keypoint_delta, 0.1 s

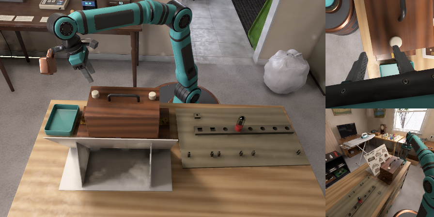R -254 724 868, 34 94 -4, 8 -7 -99, 52. Camera 954, 4 72 69, 100 -5 0

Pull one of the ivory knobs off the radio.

R511511469537491478484500483
